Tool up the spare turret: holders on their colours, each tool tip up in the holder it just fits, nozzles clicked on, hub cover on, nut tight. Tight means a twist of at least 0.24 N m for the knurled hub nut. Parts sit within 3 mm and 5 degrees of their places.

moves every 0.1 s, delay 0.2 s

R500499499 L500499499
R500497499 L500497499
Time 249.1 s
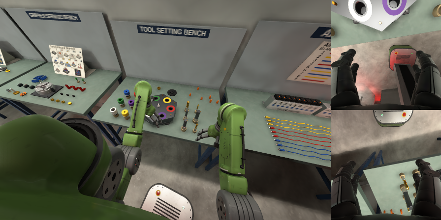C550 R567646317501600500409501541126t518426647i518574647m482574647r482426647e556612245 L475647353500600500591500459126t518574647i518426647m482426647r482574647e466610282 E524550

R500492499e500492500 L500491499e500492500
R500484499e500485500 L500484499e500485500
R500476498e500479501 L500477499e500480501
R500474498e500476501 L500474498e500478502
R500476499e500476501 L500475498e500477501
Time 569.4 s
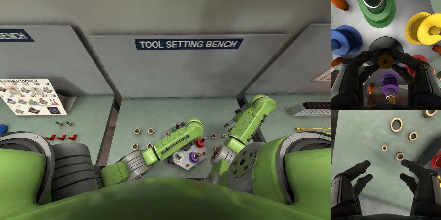C560 R613669320501600500413501450067t518459647i518541647m482541647r482459647e565624262 L536686295500600500584501554035t519525646i518474646m482474646r482526646e470627257 E500560

L499500499500448500500r500499500
L499500499500449500500
L499500499500449500500
L499499499500449500500
L499499499500448500500
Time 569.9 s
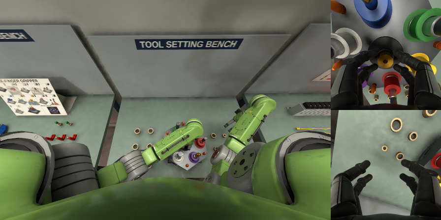C560 R613669320501600500413501450067t518459647i518541647m482541647r482459647e565624262 L537686295500600499512501599036t518526646i518474647m482474647r482526646e470625257 E500560

L499499499500448500500
L499499499500448500500
L499500499500448500500
L499500498500449500500
L499499499500449500500
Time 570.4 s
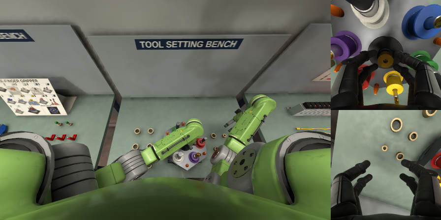C560 R613669320501600500413501450067t518459647i518541647m482541647r482459647e565624262 L538686297500600499418501557036t518526646i518474647m482474647r482526646e470620256 E500560

L499499499500448500500
L499499499500448500500
L499499498500448500500e500497500
L499499499500449500500
L499499500500449500500
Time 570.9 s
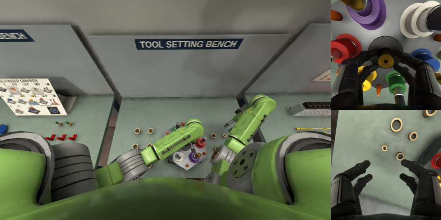C560 R613669320501600500413501450067t518459647i518541647m482541647r482459647e565624262 L536686297500600500407500463036t518526646i518474647m482474647r482526646e470617256 E500560

L499500500500448500500
L500500499500448500500
L499499499500448500500
L499499499501449500500
L499500499501448500500e499498499
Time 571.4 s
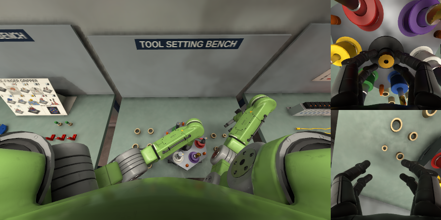C560 R613669320501600500413501450067t518459647i518541647m482541647r482459647e565624262 L535686297500600500478500402036t518526646i518474647m482474647r482526646e471613257 E500560

L499500499500448500500e499502499
L499499499500449500500
Re500499500 L499499499500449500500e499500500
L499499499500448500500
L499500499501448500500
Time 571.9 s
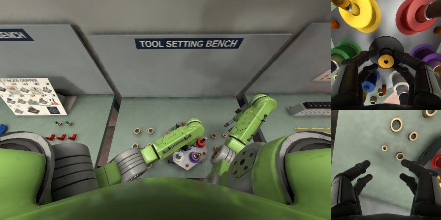C560 R613668320501600500413501450067t518459647i518541647m482541647r482459647e565623262 L535685296500600500569500427036t518526646i518474647m482474647r482526646e471612257 E500560

L499500499501462500500
L499499499500483500500
hold
L499499499
Li500501500m500501500
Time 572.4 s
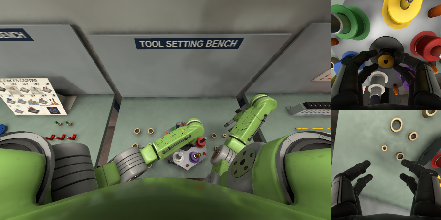C560 R613668320501600500413501450067t518459647i518541647m482541647r482459647e565623262 L535685295499600500597501474036t518526646i518474647m482474647r482526646e471610257 E500560

Lt500494500i500506500m500507500r500494500
L499500499500502500500t500489500i500512500m500512500r500489500
L499500499500506500500t500489500i500512500m500513500r500489500
L499499499500510500500t500490500i500511500m500506500r500489500
L499499499500522500500t500501500i500506500m500506500r500495500
L499499499500539499500t500495498i500509496m500509496r500492497
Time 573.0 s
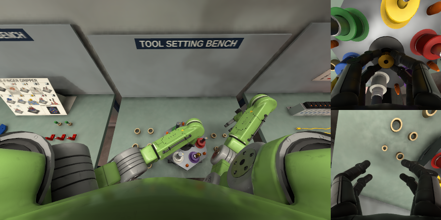C560 R613668320501600500413501450067t518459647i518541647m482541647r482459647e565623262 L535685295499600500594501466015t518516647i518484647m482485647r482517647e471610257 E500560

L499499499500549499500t500486493i500522489m500523489r500480490
L499499499500552500500t500476488i500532481m500533481r500468482
L499499499500553500500t500476487i500533480m500533480r500467480
L499498499500552500500t499478488m500531481
L500498499500552499500t498479489m500529482r500470482
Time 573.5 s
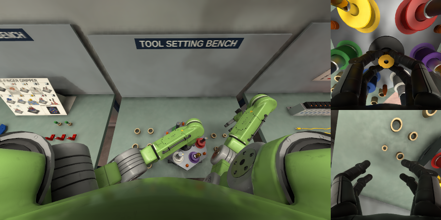C560 R613668320501600500413501450067t518459647i518541647m482541647r482459647e565623261 L534686296500600500543500410010t519513645i518487646m482489646r482513646e471613256 E500560

L500498498500552499500r500470483
L499497498500552500500
L499497498500552500500
L499498498500552500500
L499498498500552500500
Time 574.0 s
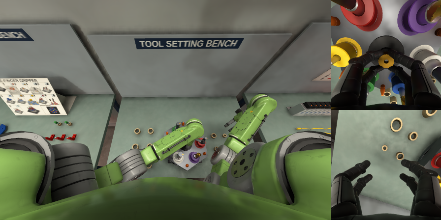C560 R613668319501600500413501450067t518459647i518541647m482541647r482459647e565623261 L535686297500600500449500414009t520512645i518487646m482490645r482513645e470616256 E500560

L498497498500552500500
L498497499499552500500
L498497499499552500500
L498497499500552500500
L498497499500552500500
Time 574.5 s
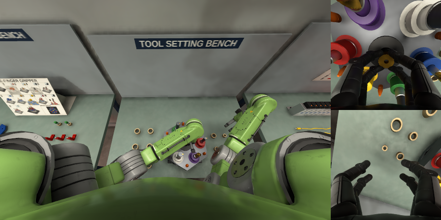C560 R613668319501600500413501450067t518459647i518541647m482541647r482459647e564623261 L537686297501600500400501495009t520512645i518487646m482490645r482512645e470619256 E500560

L498497499500552500500
L498497499500552500500t497480490i501533480m501529483r501470483
L498497499500552501500i501533480m501529483r501470483
L498497500501552501500i501533480m501529483r501470483
L498497500501552500500i502533480m502529482r502470483
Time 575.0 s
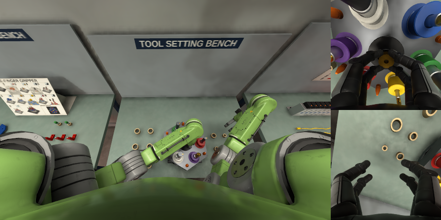C560 R613668320501600500413501450067t518459647i518541647m482541647r482459647e564623261 L538686296500600499449501586009t520512645i518487646m482490645r482512645e470623256 E500560

L498497500500552500500i502533480m502529482r502470483
L498497500500552500500i502533480m502529483r502470483
L498497501500552500500t497480489i502533480m502529483r502470483
L499497501501552500500i502533480m502529483r502470483
L499497500501552500500i502533480m502529483r502470483
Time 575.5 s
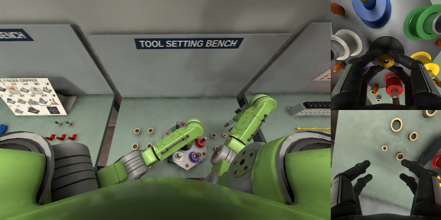C560 R613668320501600500413501450067t518459647i518541647m482541647r482459647e564623262 L537686295500600499544501590009t520512645i518487646m482490646r482512645e470626256 E500560

L499496500501552500500i502533480m502529483r502470483
L499496500500552500500i502533480m502529483r502470483
L499496500500552500500i502533480m502529483r502470483
L499496500501538499500i502533480m502529483r502470483
L499496500501517499500i502533480m502529483r502470483
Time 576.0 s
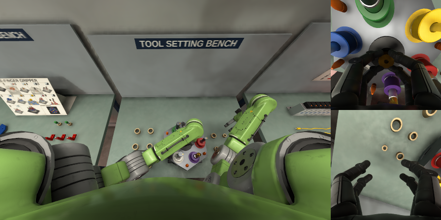C560 R613668320501600500413501450067t518459647i518541647m482541647r482459647e565623262 L535686294499600499597501523009t520512645i518487646m482490646r482512645e470628256 E500560

Li502533480m503529483r503470483
L500496500i503533480m503529483r503470483
L499499499500500500500i503533480m503529483r503470483
Li503533480m503529483r503470483
Li503533480m503529483r503470483
Li503533480m503528483r503470483
Li503533480m503529483r503470483
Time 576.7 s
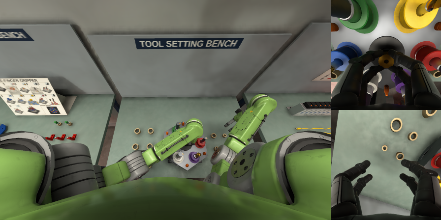C560 R613668320501600500413501450067t518459647i518541647m482541647r482459647e565623262 L535686295499600499600501498009t520512645i518487646m482490646r482513645e470629257 E500560

Lt498489495i502520491m502517492r502482492
L499498500t500499500i500502500m500502500r500498500
L500497500501499500500t500501500i500499500m500499500r500501500
L500497500501497500500t500501500i500499500m500499500r500501500
L499498500500495500500t499502499i500499499m500499499r500501499
L499499500500490499500t499502499i500499499m500498499r500502499
L499499500500480499500t499509500i500492499m500489499r500509500
L499499500500464500500t499513500i500489499m500485499r500513500
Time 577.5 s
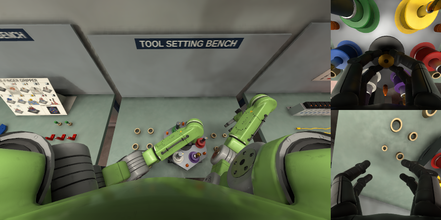C560 R613668320501600500413501450067t518459647i518541647m482541647r482459647e565623262 L535686295499600500600501504016t520515646i518484647m482487646r482515646e470629257 E500560

L499500499500452501500t499510501i500490500m500485500r500512501
L499500499500448500500t499504501i500495501m500494501r500505501
L499500499500448500500t499499501i500499501m500500501
L499499499500449500500r500498500
L499499499500448500500i500501500
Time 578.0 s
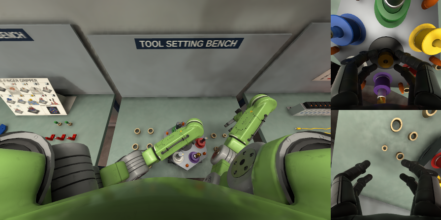C560 R613668320501600500413501450067t518459647i518541647m482541647r482459647e565623262 L536685295500600500575501566038t519527646i518473646m482471646r482528646e470627256 E500560

L498499499500448500500r500499500
L499500499500448500500
L499500499500449500500
L499499499500449500500
L499499499500448500500
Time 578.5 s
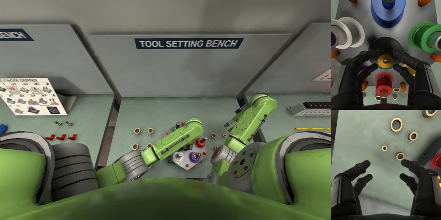C560 R613668320501600500413501450067t518459647i518541647m482541647r482459647e565623262 L538686296500600499477501597036t518526647i518474647m482474647r482526647e470622256 E500560

L499500498500448500500
L499500498500449500500
L499499499500449500500
L499499499500448500500
L499499499500448500500
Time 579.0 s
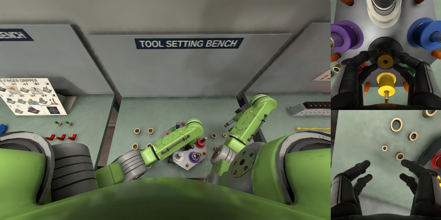C560 R613668320501600500413501450067t518459647i518541647m482541647r482459647e565623262 L537686297500600500407500536036t518526647i518474647m482474647r482526647e470619256 E500560

L499499499500448500500e501497500
L499499500500449500500
L500499499500449500500
L500500499500448500500
L499500499501448500500
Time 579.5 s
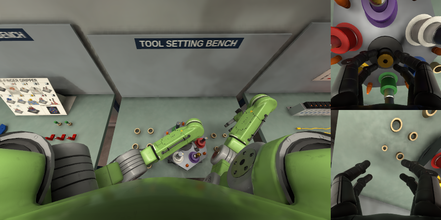C560 R613668320501600500413501450067t518459647i518541647m482541647r482459647e565623262 L536685298500600500418500442036t518526647i518474647m482474647r482526647e470615257 E500560

L499499499501448500500
L499499499500449500500e500496500
L499499499500449499500e500501500
L499499499500448500500
L499499499500458500500
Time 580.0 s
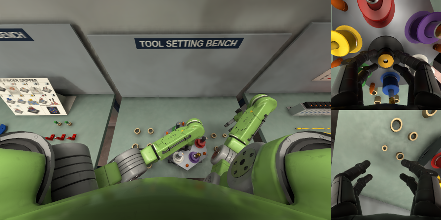C560 R613667320501600500413501450067t518459647i518541647m482541647r482459647e565623262 L535685297500600500503500400036t518526647i518474647m482474647r482526647e470613257 E500560

L499499499501479500500
hold
hold
L499500499500502500500t500498500i500503500m500502500r500498500
L499500499500504500500t500492500i500508500m500508500r500492500
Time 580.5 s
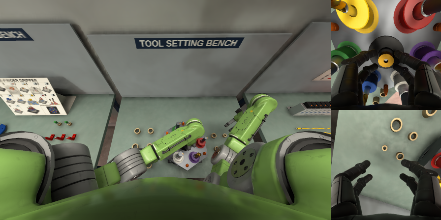C560 R613667320501600500413501450067t518459647i518541647m482541647r482459647e565623262 L535685296500600501549501413036t518526647i518474647m482474647r482526647e470611257 E500560

L499499500500507500500t500488500i500512500m500512500r500488500
L499499500500513500500t500488500i500512500m500512500r500488500
L499499499500528500500t500497499i500504499m500504499r500496499
L499499499500542500500t500491495i500512494m500512494r500488494
L499500499500548500500t500483491i500524487m500524487r500476487
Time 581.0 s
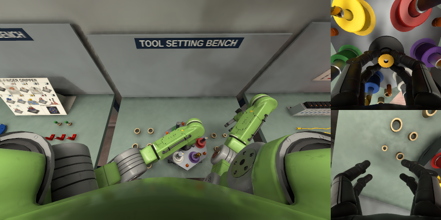C560 R613667320501600500413501450067t518459647i518541647m482541647r482459647e565623262 L535685296500600501533501406015t518516648i518484647m482484647r482516647e470612257 E500560

L499499500500549499500t500478489i500531482m500530483r500470483
L499498499500550499500t500480489m500528484r500472484
L499498499500549500500i500529484m500527485r500473485
L499498499500549500500t499481490
L499498499500549500500
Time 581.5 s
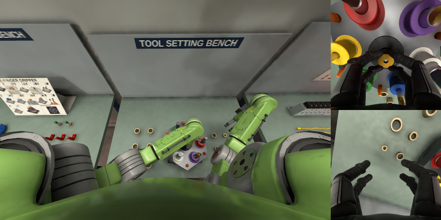C560 R613667320501600500413501450067t518459647i518541647m482541647r482459647e565623262 L535685297501600500454501411010t520513645i518486645m482487645r482512645e470615256 E500560

L499498499500550500500
L499498499500550500500
L499498499500549500500
L499498499500548500500
L499498499500540500500
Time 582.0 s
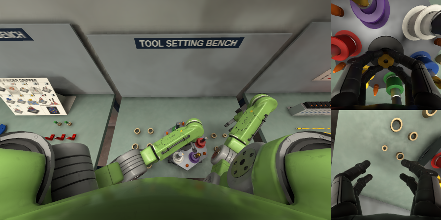C560 R613667320501600500413501450067t518459647i518541647m482541647r482459647e565623262 L537685297501600500400501493010t520512645i518486645m482487645r482512644e470618256 E500560

L499498499500532500500t498484492i501526486m501524487r501476487
L499498499500529500500t498489495i501520491m501517492r501483492
L499498499500528500500i501520491m501517492r501483492
L499498499500527500500i501520491m501517492r501483492
L499498499500525500500i501520491m501517492r501482492
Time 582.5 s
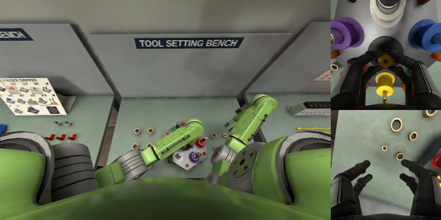C560 R613667320501600500413501450067t518459647i518541647m482541647r482459647e565623262 L538685297500600499418501558011t519513645i518486645m482487645r482513645e470620256 E500560

L499498499500516500500t499486493i501523488m501521490r501479490
Lt499483491i501527485m501524487r501475487
Lt499481490i501530483m501526485r501472485e499506499
Li501529483m501526485r501472484e499506499
Li501529484m501526486r501472485
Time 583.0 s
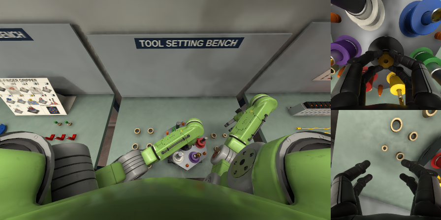C560 R613667320501600500413501450067t518459647i518541647m482541647r482459647e565623262 L538685296500600499438501579010t519513645i518486645m482488645r482513645e470621256 E500560

Li501529484m501526486r501473485
Li501529484m501526486r501473485
Lt498482491i501529484m501526486r501473485
L498497499i502529484m502526486r502473485
L498496499i502529484m502526486r502473485
Li502529483m502526485r502473485
Li502529483m502526485r502473485
Li502529483m502526485r502473485
